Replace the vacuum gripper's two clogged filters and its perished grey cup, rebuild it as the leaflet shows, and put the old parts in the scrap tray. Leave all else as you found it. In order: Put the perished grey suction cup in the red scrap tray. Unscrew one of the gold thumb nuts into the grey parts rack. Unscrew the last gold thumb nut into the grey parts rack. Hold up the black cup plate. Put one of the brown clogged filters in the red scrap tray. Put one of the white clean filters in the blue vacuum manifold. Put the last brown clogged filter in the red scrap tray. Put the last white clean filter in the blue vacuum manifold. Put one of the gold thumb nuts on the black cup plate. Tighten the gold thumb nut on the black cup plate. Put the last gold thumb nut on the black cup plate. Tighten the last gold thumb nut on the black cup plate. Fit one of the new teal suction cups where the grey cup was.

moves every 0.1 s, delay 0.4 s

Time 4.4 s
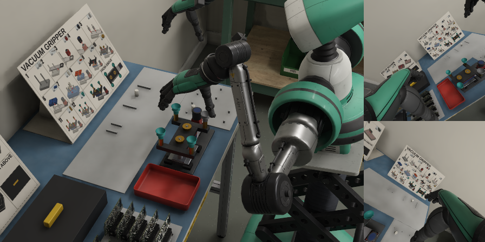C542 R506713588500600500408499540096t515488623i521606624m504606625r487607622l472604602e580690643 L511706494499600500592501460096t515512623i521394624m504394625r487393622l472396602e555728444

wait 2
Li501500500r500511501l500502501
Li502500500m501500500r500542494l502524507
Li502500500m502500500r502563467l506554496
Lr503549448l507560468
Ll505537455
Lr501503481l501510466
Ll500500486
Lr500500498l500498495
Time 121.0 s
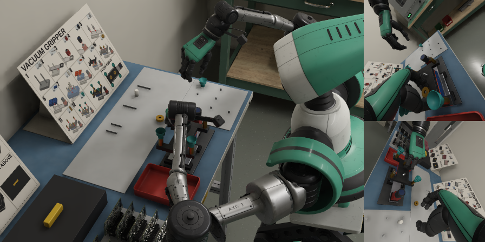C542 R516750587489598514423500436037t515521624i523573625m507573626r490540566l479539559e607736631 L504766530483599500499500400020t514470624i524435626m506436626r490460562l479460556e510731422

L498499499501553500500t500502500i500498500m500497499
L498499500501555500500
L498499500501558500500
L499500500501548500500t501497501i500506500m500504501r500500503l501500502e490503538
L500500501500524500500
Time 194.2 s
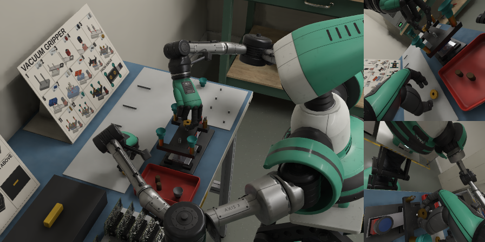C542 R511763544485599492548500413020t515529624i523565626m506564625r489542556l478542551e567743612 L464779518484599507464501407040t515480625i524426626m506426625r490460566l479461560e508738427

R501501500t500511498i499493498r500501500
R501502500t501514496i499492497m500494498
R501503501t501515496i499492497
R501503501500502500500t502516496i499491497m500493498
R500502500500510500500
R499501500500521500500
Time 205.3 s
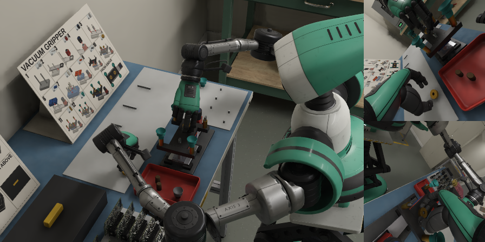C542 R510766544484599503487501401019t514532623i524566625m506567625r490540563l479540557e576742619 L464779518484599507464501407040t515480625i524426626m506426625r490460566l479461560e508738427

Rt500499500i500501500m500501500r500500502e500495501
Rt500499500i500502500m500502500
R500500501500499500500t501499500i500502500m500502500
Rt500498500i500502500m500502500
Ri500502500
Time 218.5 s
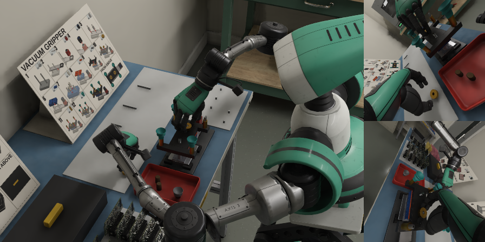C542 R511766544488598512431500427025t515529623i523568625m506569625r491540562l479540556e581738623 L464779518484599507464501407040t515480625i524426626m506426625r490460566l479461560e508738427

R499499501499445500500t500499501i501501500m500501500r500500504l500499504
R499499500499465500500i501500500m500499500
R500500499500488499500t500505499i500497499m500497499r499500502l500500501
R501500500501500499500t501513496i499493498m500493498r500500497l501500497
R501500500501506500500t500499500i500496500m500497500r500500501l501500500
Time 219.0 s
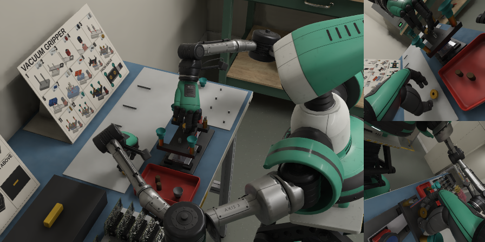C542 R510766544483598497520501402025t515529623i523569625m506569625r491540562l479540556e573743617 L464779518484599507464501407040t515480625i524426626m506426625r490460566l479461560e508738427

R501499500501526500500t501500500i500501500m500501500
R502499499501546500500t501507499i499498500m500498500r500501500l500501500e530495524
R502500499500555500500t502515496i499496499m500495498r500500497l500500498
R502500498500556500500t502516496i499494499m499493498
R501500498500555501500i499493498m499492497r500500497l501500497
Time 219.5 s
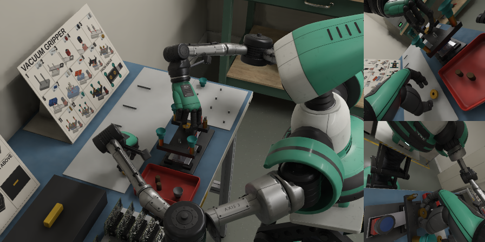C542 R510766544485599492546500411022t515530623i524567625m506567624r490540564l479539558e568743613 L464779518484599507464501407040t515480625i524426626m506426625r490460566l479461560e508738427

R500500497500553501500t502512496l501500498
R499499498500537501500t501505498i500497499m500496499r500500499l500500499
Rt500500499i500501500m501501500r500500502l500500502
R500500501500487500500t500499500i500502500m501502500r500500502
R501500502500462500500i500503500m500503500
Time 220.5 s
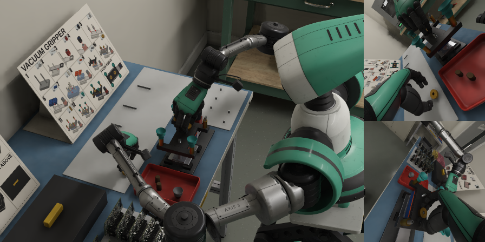C542 R511766544486599510449501414024t515529624i523568625m507569625r491540563l479539557e581739623 L464779518484599507464501407040t515480625i524426626m506426625r490460566l479461560e508738427

R500499499499477500500t500502501l500500502
R500499500500495500500i500496500m500495500
R501500500500501500500t500500499i500499500m500499500
R501500500500515499500t501506498i500497499m500497498r500500499l500500499
R501500499501537499500t501512496i499494498m499494497r500500497l500500497e524497519
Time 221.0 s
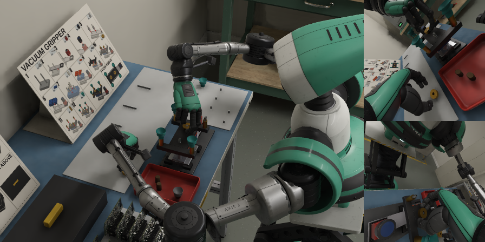C542 R510766544484598493544500410026t515528624i523569625m507570625r490540565l479539558e568743613 L464779518484599507464501407040t515480625i524426626m506426625r490460566l479461560e508738427

R502500499501552500500t502516496i499493498m499493497l501500497
R502499499500556501500i499492498r500500497
R502499498500555501500t503514496r500500497l501501498
R501500498500554500500m500493498l501501498
R500500498500547500500t502509498i499494499m500495499l500500499
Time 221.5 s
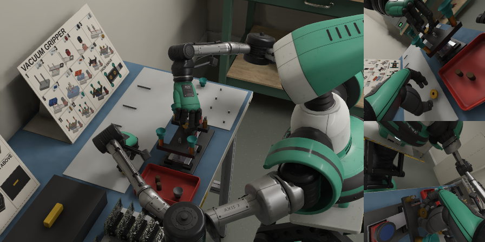C542 R510766544484599497524501403021t514531624i524567625m506566625r490540565l478539558e572743616 L463779518484599507464501407040t515480625i524426626m506426625r490460566l479461560e508738427

R500499498500527501500t500502500i500499500m500499500r500500501l500499501
R501499499500501501500t500499500i500501500m500501500
R501500501500473500500i500502500m500502500
R501500502500454500500t500499500i500502500m500502500
R500500502499446500500t500498500i500502500m500502500
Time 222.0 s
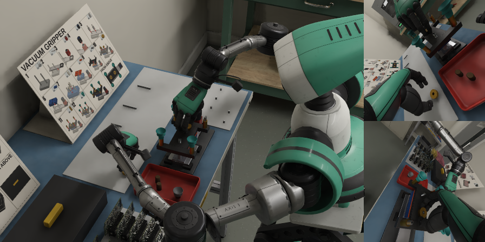C542 R510766544488599512433501426019t514532624i524567625m506566625r490540561l479540555e581738623 L464779518484599507464501407040t515480625i524426626m506426625r490460566l479461560e508738427

R499499502499443500500
R498499502499442500500i500499500
R498499501499445500500t501502500i500497500m501498500r500500504l500500504
R499500500499465500500i500495500m501496500
Ri500495500m500496500
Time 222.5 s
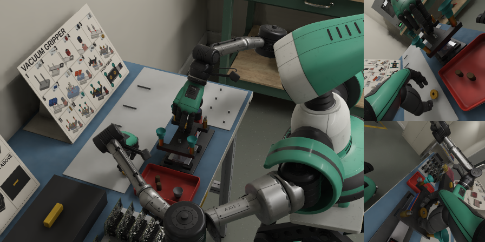C542 R511766544484599505477501403025t514529624i524569625m506569625r490540562l479539556e579741621 L464779518484599507464501407040t515480625i524426626m506426625r490460566l479461560e508738427

R501500500501500500500t500499500i500498500m500498500
R501500500501506500500t500506498i499498499m500498499r500501499l501500499
R501500500501525499500t501513496i499495498m500496498r500500497l501500497
R501500499501546499500t502517495i499493498m500493497e529495523
R502500499501556500500r500500497l501500497
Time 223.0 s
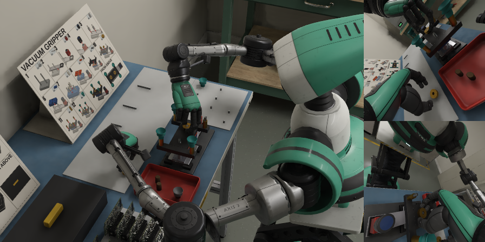C542 R510766544485598491549499413023t515529624i524566626m506567625r490540566l478539560e567744612 L463779518484599507464501407040t515480625i524426626m506426625r490460566l479461560e508738427

R502500498501556501500r500500497l501500497
R501500498500554501500i498492498r500500497
R500500498500553501500t502512496i499493498l500500498
R500499499500537501500t501506498i500497499m500497499r500501500l500501500
Rt500500499i500501500m500501500r500500502l500500501
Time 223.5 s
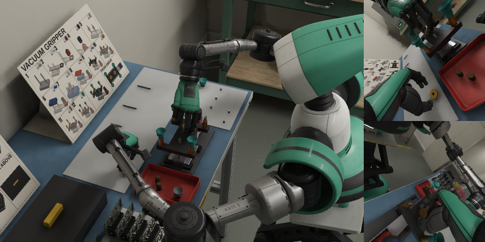C542 R510766544484599502493501400019t515532623i524565625m507567625r490540563l479539557e577742620 L464779518484599507464501407040t515480625i524426626m506426625r490460566l479461560e508738427

Rt500499500
R500500500500500500500t500499500i500502500m500502500r500500501
Rt500498500i500502500m500502500
Ri500502500m500502500
Rm500501500
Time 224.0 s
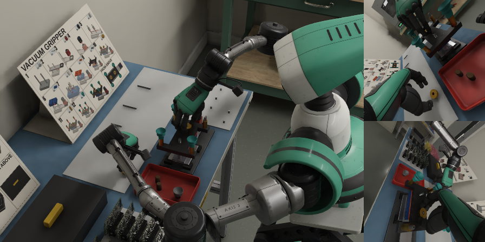C542 R511766544488599512428500430021t514530623i524566625m507568625r490540561l479540555e581738623 L464779518484599507464501407040t515480625i524426626m506426625r490460566l479461560e508738427

Rt501497501m500499500r500500502l500500502
R501499500500494500500t501496501i500501500m500499500
R501499501500474500500r500500502
R500500503500456500500r500500502l500500502
R499500503499447500500t500499500
R499499502499444500500
R499499501499442500500e469505479
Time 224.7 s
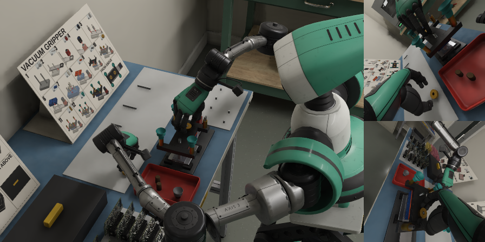C542 R511766544488599512431500428028t515526624i524569625m507570625r491540564l479539557e581739623 L464779518484599507464501407040t515480625i524426626m506426625r490460566l479461560e508738427

R499499501499444500500t500502500i499498500m500501500l500500501
R499499500500463500500t500505500i499495500
hold
R501500500501499499500t500504500i500498500
R501500500500505499500t500502499m500498499
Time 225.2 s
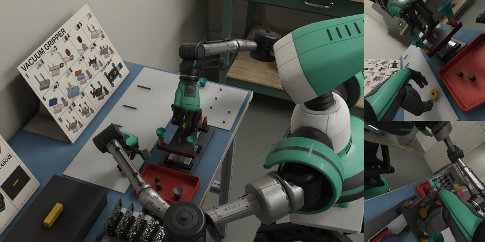C542 R510766544483598497518500402031t515524624i524570625m507570625r491540565l479539559e574743617 L464779518484599507464501407040t515480625i524426626m506426625r490460566l479461560e508738427

R501500500500523500500t501506498i500496499m499496499r499501498l501500498
R501500499501545500500t501505498i500497499r500500497e529496523
R502500499501555500500t501505499i499497499r500500497l501500497
R502499499500556500500t502506499i499496499m500498500r500500497
R501499498500555501500t502508498i499494498m500497499r500500497l501500497
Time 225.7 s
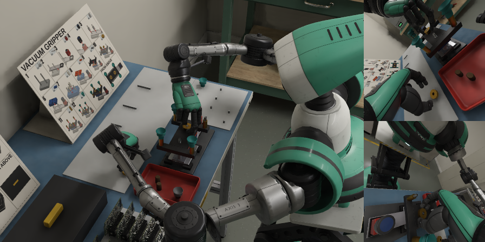C542 R510766544485599492546500411025t515529624i524567626m507570625r491540565l478539560e568743613 L464779518484599507464501407040t515480625i524426626m506426625r490460566l479461560e508738427

R501500498500554501500t503509498i499493498m500496499l500500498
R500499498500539501500t501504499i499497499m500498499r500500499l500500499
R500499499500517501500t500499500i500501500m500501500r500500502l500500502
R501500500500490500500t500499500i500502500m500502500r500500502
R501500502500464500500t500498500i500502500m500503500
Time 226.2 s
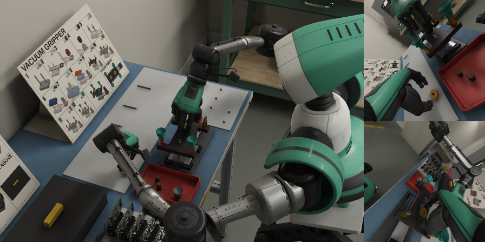C542 R510766544486599508456501410021t514531623i524567625m506567624r490540561l479539556e581739622 L464779518484599507464501407040t515480625i524426626m506426625r490460566l479461560e508738427

R500500502499449500500
R499499502499445500500m500501500
R499499502499443500500t500499500
R499499501499441500500t501497500i500501500r500500502l500500501
R499499500499452500500t501502501i500496500m501497501r499500504l500500503
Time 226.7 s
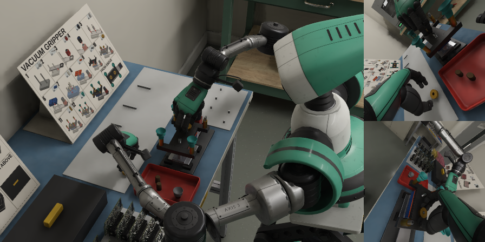C542 R511766544486599510448501415025t514529624i524569625m506569624r491540562l479539557e582739623 L464779518484599507464501407040t515480625i524426626m506426625r490460566l479461560e508738427

R499499500500476500500
Rm500496501
Ri500501500m500495500
R501500500501513499500t501504499i500499500m500498499r500501500l500500499
R501501499501535499500t501509497i499496499m500497498r500501498l500500497e523497519
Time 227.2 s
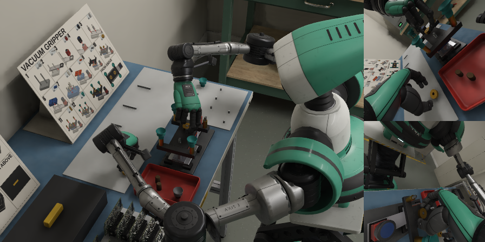C542 R510766544484598492544499410027t514527624i524569625m506570625r490540564l479539558e569744613 L464779518484599507464501407040t515480625i524426626m506426625r490460566l479461560e508738427

R501500499501551500500t501513496i499494498m499495497r500500497l501500497
R502500499500556501500t502513496i499494498m499493497r500500497
R502500498500556501500t502514495i499492498m500492497r500500497l501501497
R501500498500555500500t502514496r500500497
R500499498500549501500t501509497i499495499m500494498r500500498l500500499
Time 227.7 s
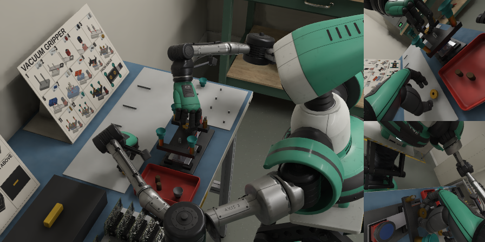C542 R510766544484599496526501404021t515530624i524566625m507567625r490540565l478539559e572743616 L464780518484599507464501407040t515480625i524426626m506426625r490460566l479461560e508738427

R500499499500529501500t500503500i500499500m499498500r500500501l500499501
R500499500500504501500t500499500i500501500m499501500r500500502l500500502
R501500501500475500500t500499500i500502500m500502500l500500502
R501500503500455500500t500499500i500502500m500502500
R500499503499446500500t500499500i500502500m500502500
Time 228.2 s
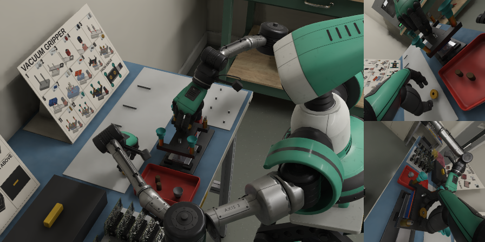C542 R511766544488599512434501425020t514532624i524566625m506567625r490540561l479540555e581738623 L464779518484599507464501407040t515480625i524426626m506426625r490460566l479461560e508738427

R499500502499443500500
R498500501499442500500
R498499501499443500500t501501500i499499500m501498500r500500503l501500503
R500499500499463499500i500496500m501496500
Rm500495500
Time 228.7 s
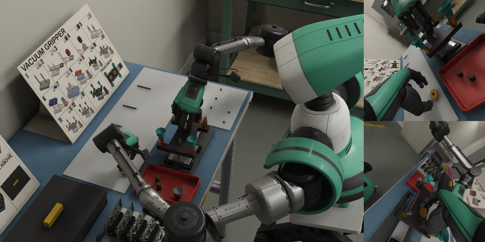C542 R511766544484598505475501403025t514529624i524569625m506570625r490540563l478540557e580741622 L464779518484599507464501407040t515480625i524426626m506426625r490460566l479461560e508738427

Rt500499500i500496500m500495500
R501499500501504500500t500502500i499500500m500499500
R500500499501523500500t501510497i499497499m500497498r500500498l500500498
R501500499501545500500t502517495i499495498m500495497r500500497e530497523
R502500499500555500500t502517495i499493498m500494497r500500497l501500497
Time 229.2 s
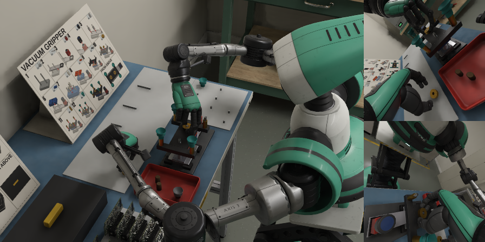C542 R510766544485599491548499412023t515529624i524567625m506568625r490540566l479539560e568744612 L463779518484599507464501407040t515480625i524426626m506426625r490460566l479461560e508738427

R502499498500556501500m500493498r500500497
R502499498500555501500t502514496i499492498r500500497l501500498
R501500498500553500500t503513496l500500498
R500499498499539500500t501506498i499496499m500497499r500500499l500500499
R500499499500517501500t500499500i499500500m500500499r500500502l500500501
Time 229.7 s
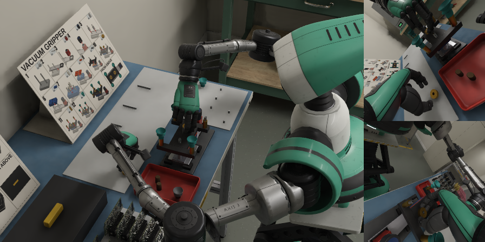C542 R510766544484599502495501400020t514532623i524567625m506567625r490540563l479540557e577743620 L464779518484599507464501407040t515480625i524426626m506426625r490460566l479461560e508738427

Ri500501500m500501500r500500502
Rt500499500i500502500m500502500
Rt500499500i500503500m500502500
Rt500499500m500502500
Ri500501500m500501500
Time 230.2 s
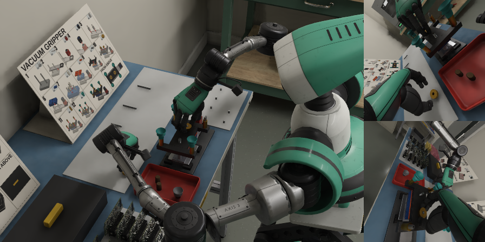C542 R511766544489599512428500430022t514530624i523567625m507567625r490540561l479540555e581739622 L464779518484599507464501407040t515480625i524426626m506426625r490460566l479461560e508738427

R501500500500487500500t500497500i500499500m500499500r500500501l500500501
R501500501500466500500t501496500m500499500r500500502l500500502
R500500502499451500500m500500501
R499500502499445500500m500501500r500500502e486507491
R499500502499443500500l500500501
R499499501499442500500
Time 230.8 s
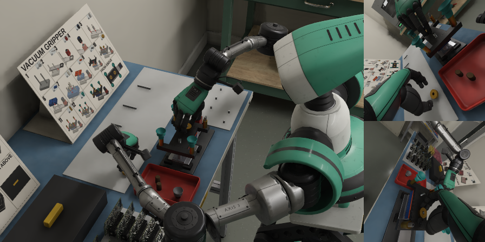C542 R511766544487598511439501421027t514527624i523570625m507569625r490540563l479540557e581739623 L464779518484599507464501407040t515480625i524426626m506426625r490460566l479461560e508738427

R499500500499450499500t500503500i500497500m500496500
R500500500500473499500i500496500
Ri500496500m500496500
R501499500501501500500t500503500i500496500m499500500
R501500500501511500500m500501500
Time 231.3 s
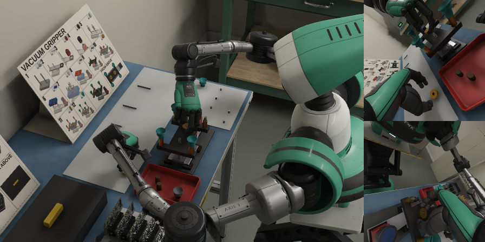C542 R510766544484598493536500407030t515525624i523569625m507570625r490540565l478540559e572743616 L464779518484599507464501407040t515480625i524426626m506426625r490460566l479461560e508738427

R501500500501532500500t500499500i500499500m500499500e522497518
R501500499501550500500t501504499i500498499m500496499r500501499l501500499
R501500499500556500500t501508498i499496499m500494498r500500497l501500497
R500500499500556501500t501511497i499494498m500493497
R500500499500555501500t501511497i499493498m500492497r500500497l500500498
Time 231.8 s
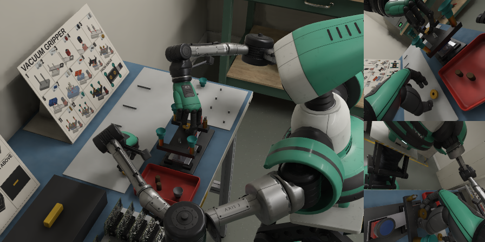C542 R510766544484599494537500407023t515528624i524565625m506568625r490540566l478540559e569743613 L464779518484599507464501407040t515480625i524426626m506426625r490460566l479461560e508738427

R500500499500550501500t501508498i499495499m500494498l500500499
R500500500500531501500t500503500i499499500m500498500r500500501
R500499501500507500500t500499500i500501500m500501500l500500501
R500500502500479500500t500498500i500502500m500502500
R500501503500456500500t500498500i500502500m500502500
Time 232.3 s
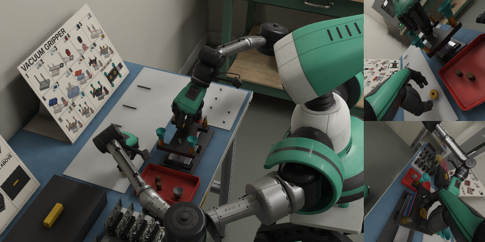C542 R511766544487599511442501419020t515531623i524564625m507567625r490540562l479540556e581739623 L464779518484599507464501407040t515480625i524426626m506426625r490460566l479461560e508738427

R500500503499446500500t500498500i500502500m500502500
R500500502499443500500m500501500
R499500501499442500500
R498499501499442500500t500499501i499500500m500498500r500500503l500499503
R499499500499460500500t500502501m500494500
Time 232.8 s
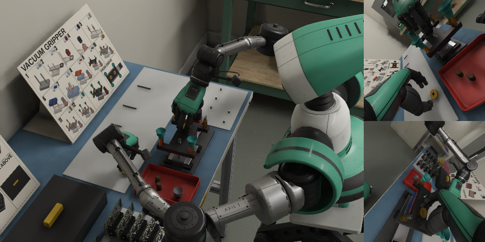C542 R511766544485599507463501407025t515529624i524568625m507570626r490540563l479540557e581740623 L464779518484599507464501407040t515480625i524426626m506426625r490460566l479461560e508738427

Rt500503501
Rt500501500i500499500m500499500
R501499500500503500500t500504498i500496499m500498498r500501499l500501499
R501500499501521500500t501509497i500495499m499496498r500500497l501500497e514497512
R501500499501543500500l501501497
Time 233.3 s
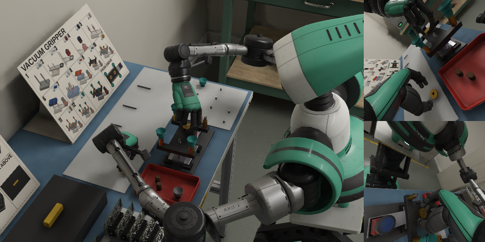C542 R510766544485598491548500412025t515528624i523569625m507567626r490540566l478539559e568744613 L463779518484599507464501407040t515480625i524426626m506426625r490460566l479461560e508738427

R502499499500554500500t502509498i499496499m500495499r500500497
R502499498500556500500t502510497i499495499m500494498r500500497l501500498
R501500498500555500500t502512497i499494499m500493498l500500498
R501500498500554501500t502513496i499493498m500492497r500500497l500500498
R500499498500542501500t501507498i500497499m500496498r500500499
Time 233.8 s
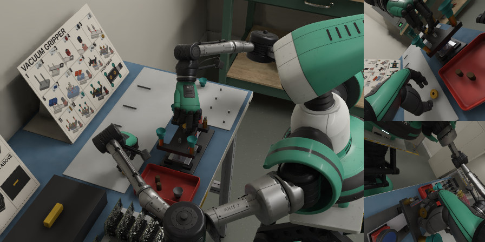C542 R510767544483599500508501400021t515530624i524566625m506567625r491540563l479539557e573743617 L464779518484599507464501407040t515480625i524426626m506426625r490460566l479461560e508738427

Rt500499500i500501500m500500501r500500501l500500501
R500499501500492500500t500499500m500501500
R501500502500466500500t500499500i500502500m500502500
R501500502499451500500t500498500i500502500m500502500
R500500502499445500500m500502500
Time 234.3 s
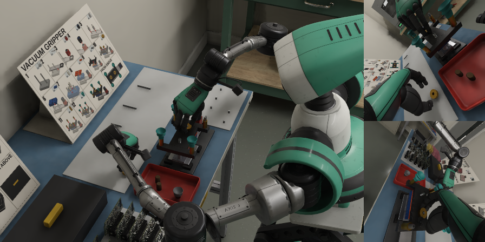C542 R511766544488599513429501430021t515530624i524566625m506567625r491540560l479540554e581739622 L464779518484599507464501407040t515480625i524426626m506426625r490460566l479461560e508738427

R499500502499443500500i500501500
R498499501499441500500i499500500
R499499500499450500500t500502501i500496501m500495500r499500505l500499504
R500499500500473500500t500503501
Ri500495500m500495500l500500503
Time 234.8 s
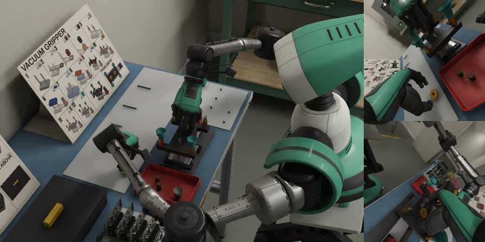C542 R511766544483599502494501400027t515528624i524569625m506570626r491540562l479540556e579742621 L464779518484599507464501407040t515480625i524426626m506426625r490460566l479461560e508738427

R501500500501501500500t500503499i500498499m500498499r500501500
R501501500500511500500t501510497i499495498m500495498r500501498l501501498
R501501500500532499500t502516494i499493497m500493496r500500497e522497518
R501500499501550499500m500493497r500500497l501500497
R502500499501556500500t502516495i499492498m500491497r500500497l500500498
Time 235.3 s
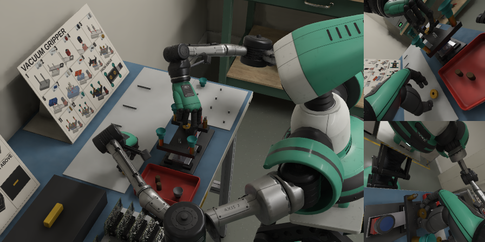C542 R510766544485598492549500413022t515529625i524566626m506567626r490540566l478539560e567744612 L464779518484599507464501407040t515480625i524426626m506426625r490460566l479461560e508738427

R501499499500556501500t502515496r500500497l500500498
R501500498500555501500r500500497l500500498
R500500498500550501500t502511497i499493498m499492497
R500499499500530501500t501504499i499498499m500498499r500500501l500500501
R500500500500510500500t500500499i500501500m500501500
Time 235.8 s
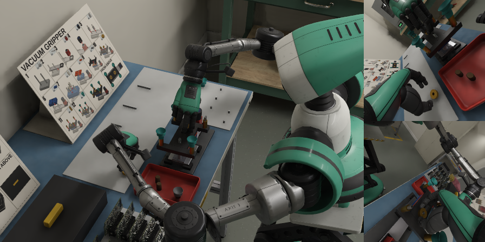C542 R510767544484599505477501403019t514532623i524565625m506567625r490540562l479540556e578742620 L464779518484599507464501407040t515480625i524426626m506426625r490460566l479461560e508738427

Rt500499499i500502500m500502500
Rt500499500i500502500m500502500
Rt500498500i500503500m500502500
Rm500502500
hold
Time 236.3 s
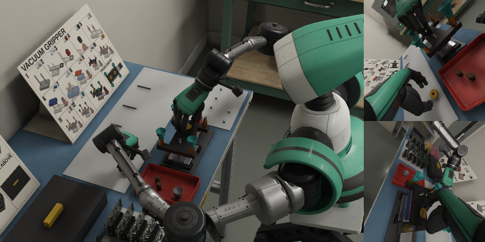C542 R511766544488599512428500430022t514530624i524567625m506568625r490540562l478540556e581739622 L464779518484599507464501407040t515480625i524426626m506426625r490460566l479461560e508738427

Rm500499500
Ri500501500m500499500
hold
Ri500501500
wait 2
R500500501500479500500
R500500502500457500500
R500500503499447500500
R499500502499444500500t500498500r500500501
R499500501499442500500i500499500r500500502l500500501e471506481
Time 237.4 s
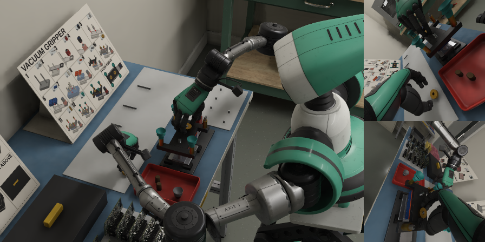C542 R511766544488599512431501428027t514528623i524570625m506570625r490540562l478540556e581739622 L464779518484599507464501407040t515480625i524426626m506426625r490460566l479461560e508738427

R499500501499442500500t501498501i499500501m500499500r500500504l501499504
R499499501499458499500t501502501i499496501m500495500
R500499500i500496500
Rt500504500i500494500m500495500
R501500500501502500500t500502499i500498499m500499499l500500499
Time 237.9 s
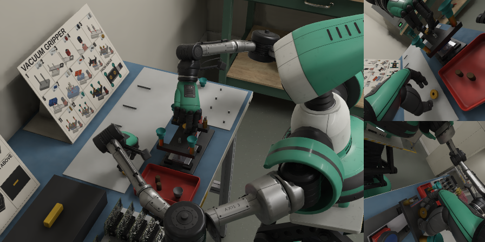C542 R510767544483598496524500403028t514526623i524570625m506570625r490540563l478540557e574743618 L464779518484599507464501407040t515480625i524426626m506426625r490460566l479461560e508738427

R501500500501519500500t501507498i499496499m500497498r500501498l500500498
R501500500501542500500t502513496i499494498m500495497r500500497l501500497e528497522
R502500499500554500500t502515496i499493498m500493497r500500497
R502500499500556501500t502513496r500500497l501501497
R501500499500555501500r500500497
